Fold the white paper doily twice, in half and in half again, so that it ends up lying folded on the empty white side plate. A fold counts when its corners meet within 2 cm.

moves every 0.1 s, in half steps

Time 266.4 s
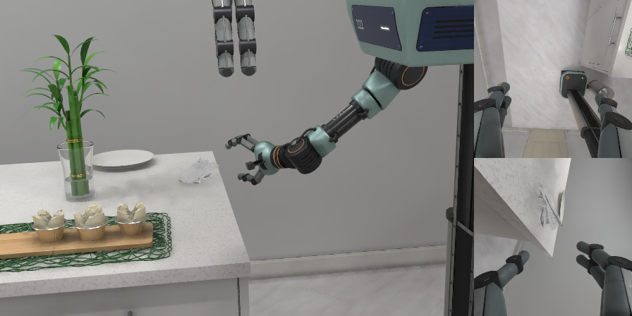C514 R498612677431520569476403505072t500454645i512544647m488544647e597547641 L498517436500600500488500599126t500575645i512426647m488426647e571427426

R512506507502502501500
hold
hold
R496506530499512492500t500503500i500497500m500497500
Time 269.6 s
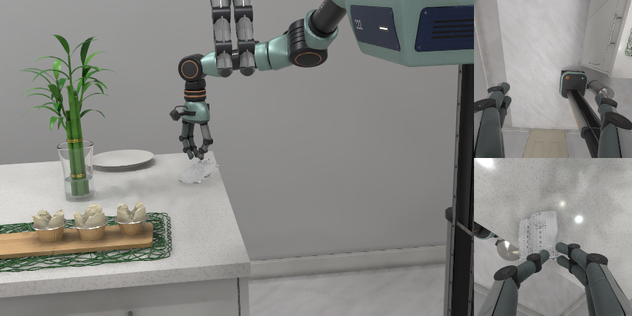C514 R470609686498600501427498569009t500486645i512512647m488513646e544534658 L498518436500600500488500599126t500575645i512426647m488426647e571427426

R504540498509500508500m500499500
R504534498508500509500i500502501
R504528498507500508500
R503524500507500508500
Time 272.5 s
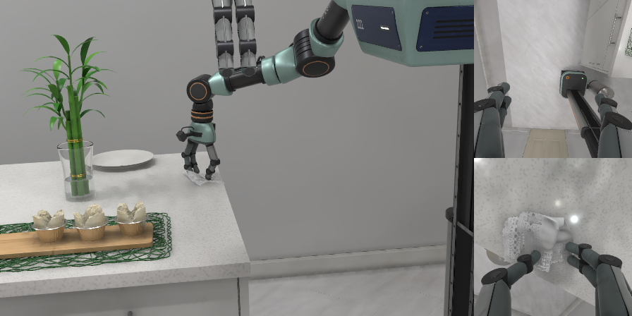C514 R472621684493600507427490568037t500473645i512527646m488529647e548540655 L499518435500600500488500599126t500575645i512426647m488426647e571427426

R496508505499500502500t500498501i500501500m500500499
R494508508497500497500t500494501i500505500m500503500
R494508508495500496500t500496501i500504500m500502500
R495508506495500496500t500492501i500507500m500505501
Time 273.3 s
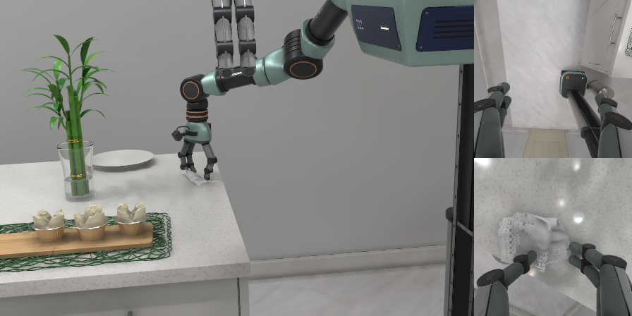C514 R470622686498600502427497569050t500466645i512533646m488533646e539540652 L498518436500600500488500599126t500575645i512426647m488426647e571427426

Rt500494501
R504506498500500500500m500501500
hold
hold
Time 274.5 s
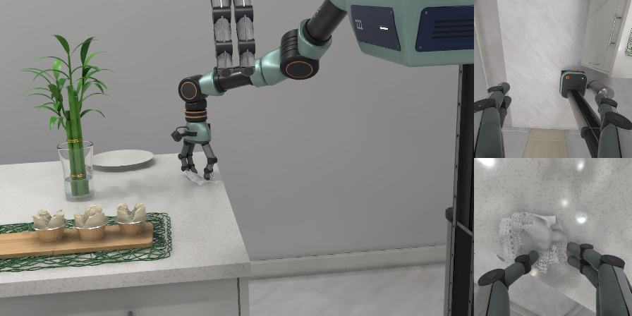C514 R470622685500600499427501568041t500470644i512528646m488529646e538540651 L498518436500600500488500599126t500575645i512426647m488426647e571427426

R497502503t500505500i500496500
R497502503498500499500t500504500m500496500
R496502505498500499500t500504500i500497500m500496500
R495502506498500499500t500504499i500497500m500496500
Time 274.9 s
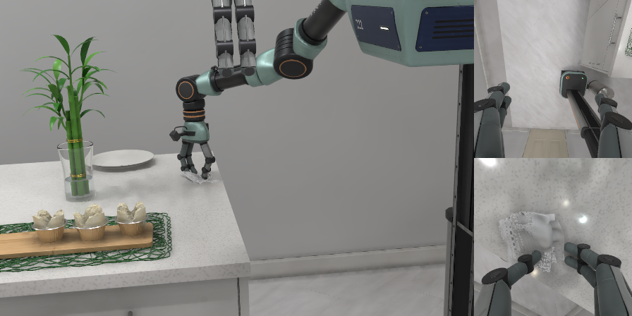C514 R469622686502600498427503568033t500474644i512524645m488525645e534539650 L498517436500600500488500599126t500575645i512426647m488426647e571427426

R495502506497500497500t500504499i500497500m500497500
R495502506t500505499i500497500m500497500
R496502505498500499500
R497500503t500504500m500499501
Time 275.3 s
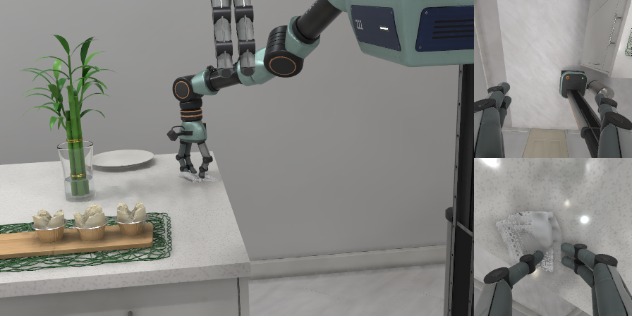C514 R468622688503600496427505568025t500477644i512519645m488520645e529537648 L498518436500600500488500599126t500575645i512426647m488426647e571427426

Rt500503500i500499501m500499501
Rt500503500m500499501
Rt500503499i500498500m500499500
R503502500t500503500i500498500m500498500
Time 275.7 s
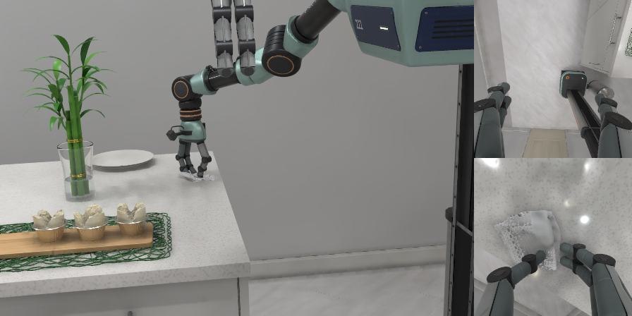C514 R468622688503600496427505568021t500480644i512518645m488518645e528537648 L498517436500600500488500599126t500575645i512426647m488426647e571427426

Rt500503500i500498500
Ri500498500
Rt500503499i500498500m500498500
Rt500504499i500497500m500497500
R503500500498500499500i500496500
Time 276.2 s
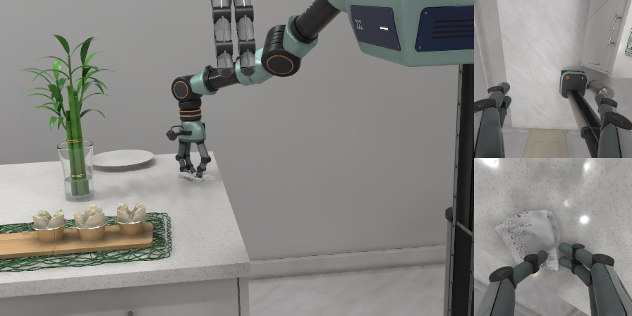C514 R467622688503600496427505568015t500484643i512516645m488516645e528537648 L498517436500600500488500599126t500575645i512426647m488426647e571427426

R502500501
R502500501t500503500m500497500
R500498500i500497500
R499498502
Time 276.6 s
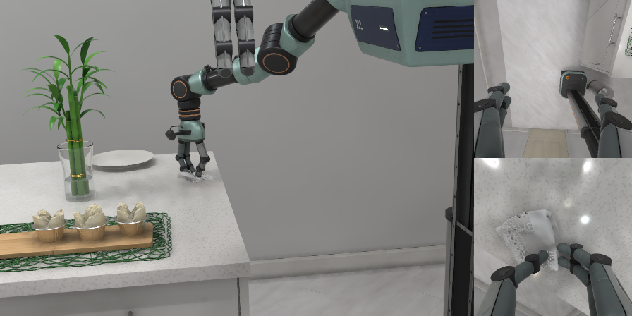C514 R467622688504600496427506568012t500484644i512514646m488514645e526536647 L498518436500600500488500599126t500575645i512426647m488426647e571427426

Rt500504499i500496499m500497500
Rt500505499
hold
Ri500496499m500497499
Rt500504499
Rt500504499
R503500500i500496499
Ri500495499m500497500
Rt500504499
hold
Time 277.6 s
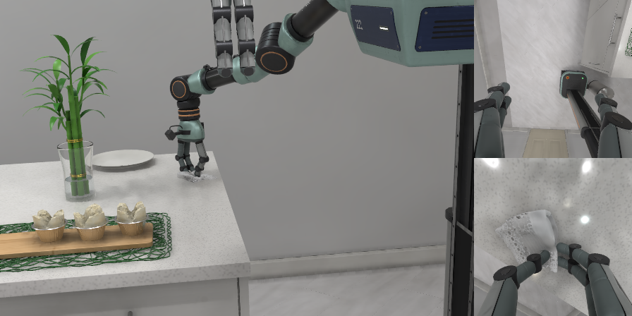C514 R467622689504600496427506568008t500487644i512513646m488511645e524535647 L498517436500600500488500599126t500575645i512426647m488426647e571427426

R502500501505502504500
R504498501511502512500
R504498501513500516500i500496499
R502498501511500514500t500501500i500499499m500501500
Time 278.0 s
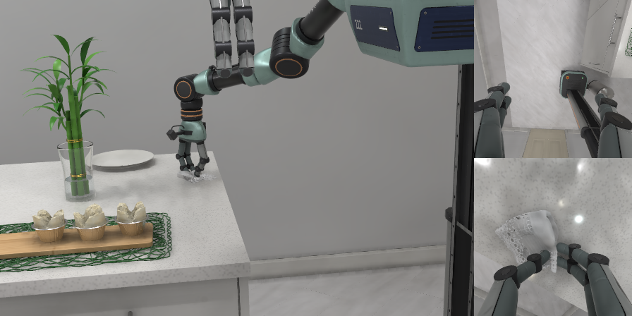C514 R467621689497600502427497569007t500487644i512513646m488510645e534539650 L498518436500600500488500599126t500575645i512426647m488426647e571428426

R497494503510500513500t500493501i500506500m500509501
R496488505510500510500t500494501i500504500m500507501
R497478503510502510500t500490501i500509501m500510501
R499470502511504512500t500496501i500502501m500503501
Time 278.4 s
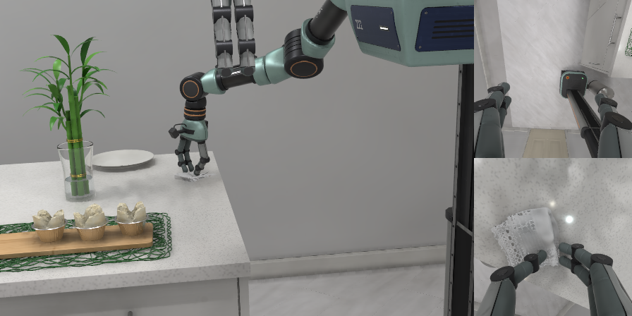C514 R465619690490599510428486568019t500481645i512517646m488517646e542539653 L498517436500600500488500599126t500575645i512426647m488426647e571427426

R501458498510502513500t500496500i500504500m500505500
R502446494511498514500t500499500i500501500m500501500
R502434494511496514500t500498500i500503500m500503500
R503426497511498512500
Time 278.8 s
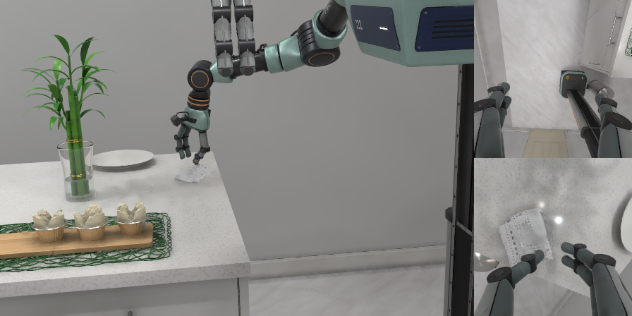C514 R465608690480596519430472566026t500477645i512521647m488521647e552532662 L498517436500600500488500599126t500575645i512426647m488426647e571428426

R503442497507500508500
R503472497
hold
R503500500500500500500
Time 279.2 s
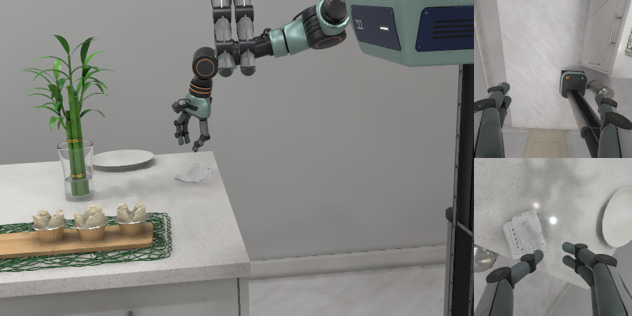C514 R465601689476595522431468565028t500477646i512522647m488522647e555524666 L498517436500600500488500599126t500575645i512426647m488426647e571427426

R503498500
hold
hold
hold
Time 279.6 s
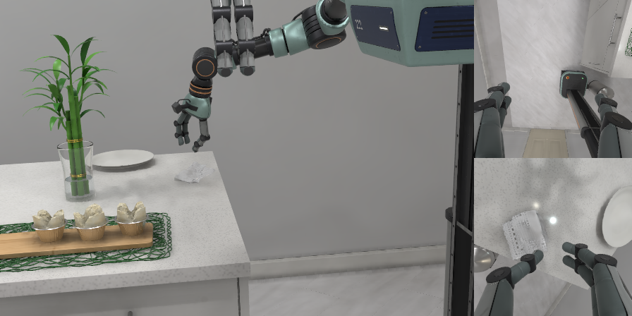C514 R465601689476595522431468565028t500477646i512522647m488522647e555524666 L498517436500600500488500599126t500575645i512426647m488426647e571427426

hold
hold
R511500496495490493500
R518504494490482487500t500499500i500501500m500501500
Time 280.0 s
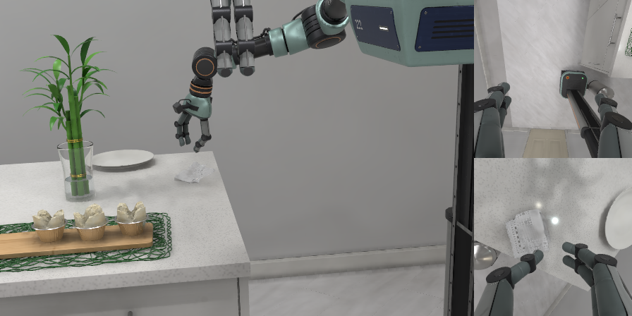C514 R466602689479596518427472562028t500477646i512522647m488522647e555524667 L498517436500600500488500599126t500575645i512426647m488426647e571427426

R518506494487478484500
R520510491485478483500t500498500i500502500m500502500
R529520483487484484500t500499500m500501500
R536532478491492485500
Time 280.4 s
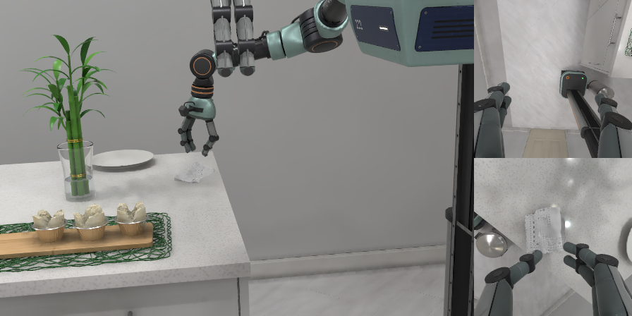C514 R471606686489599507417487554031t500475646i512524647m488524647e553526665 L498517436500600500488500599126t500575645i512426647m488426647e571427426

R529542480495498491500
R516542487
R507538495
R503534500
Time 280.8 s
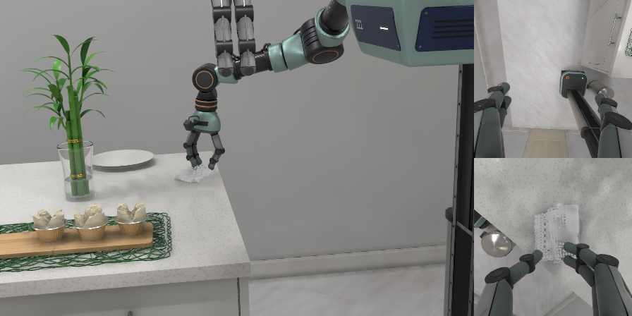C514 R474614684491600505417490554032t500475646i512524647m488524647e553533661 L498517436500600500488500599126t500575645i512426647m488426647e571427426

R503530500502500501500
R504524498503500503500
R504520498503500505500
R503514500503500505500
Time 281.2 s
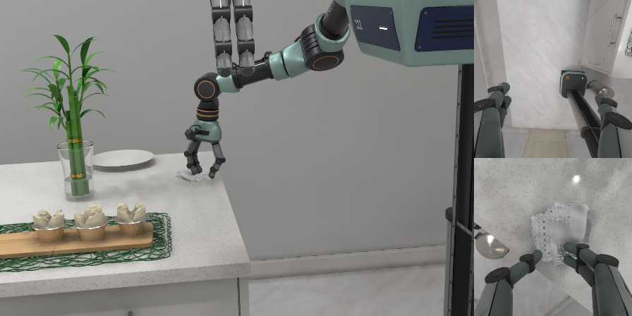C514 R474620684489599506417487554032t500475646i512524647m488524647e553536659 L498517436500600500488500599126t500575645i512426647m488426647e571427426

R503510500
R501506498
R501508498
hold
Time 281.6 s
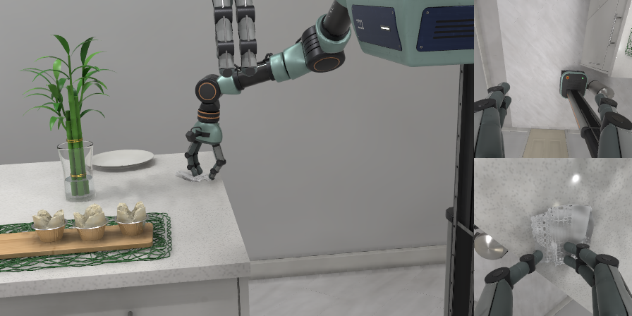C514 R474621684489599507417487554031t500476645i512524647m488524647e553537658 L499518435500600500488500599126t500575645i512426647m488426647e571427426

hold
Rt500498501
hold
hold
R502508501497500497500i500499500
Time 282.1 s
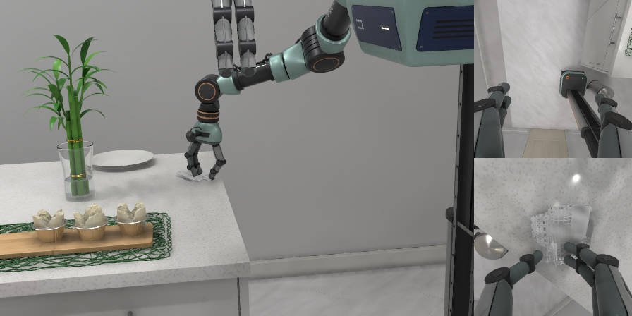C514 R474621684489599507417487554031t500476645i512524647m488524647e552537658 L498518435500600500488500599126t500575645i512426647m488426647e571427426

R500508500497500495500t500501501i500497500m500498500
R503508500t500502500i500497499m500497499
R504506498t500505499i500494499m500494499
R505506497t500508498i500492498m500493498
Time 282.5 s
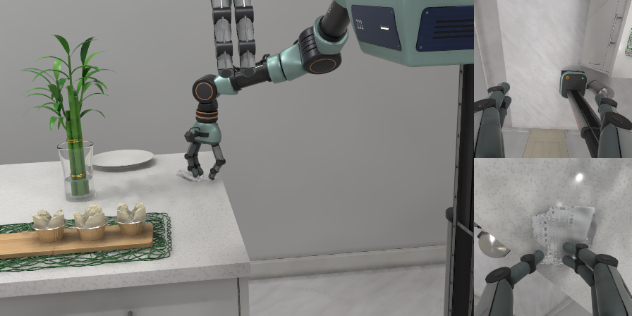C514 R475621683492600505416490554026t500478645i512522646m488522646e551538657 L498518435500600500488500599126t500575645i512426647m488426647e571427426

R507506498500500503500
R508504496501500506500t500506499i500495499m500494499
R508502496t500504499i500496499
R507502498502500504500t500503500m500496500
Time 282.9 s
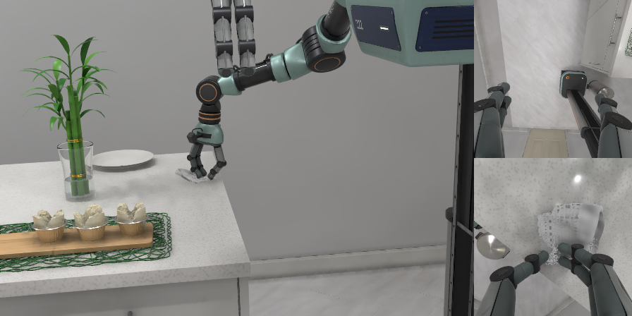C514 R476622683490599506416488554012t500486643i512515645m488515645e554537658 L498518436500600500488500599126t500575645i512426647m488426647e571427426

R504502498502500504500t500503500i500497500m500497500
R504500498m500497499
Rt500502500i500497499m500497499
Rt500502500i500496499
Rt500502500m500498500
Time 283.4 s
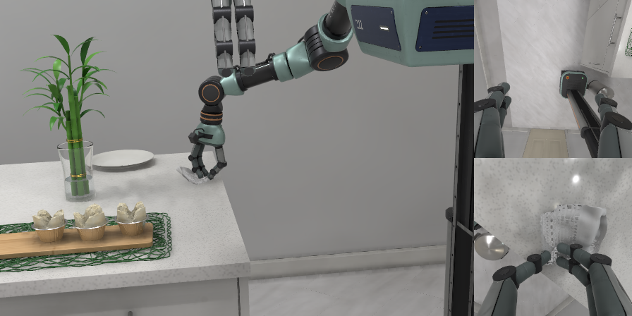C514 R476622682488599507417487554007t500489642i512513645m488512644e555536659 L498517436500600500488500599126t500575645i512426647m488426647e571427426

Rm500498500
Rt500502500i500496500m500498500
Rm500498500
R502500501500500497500t500502500m500498500
R502500501495500491500t500503500i500496499m500497500
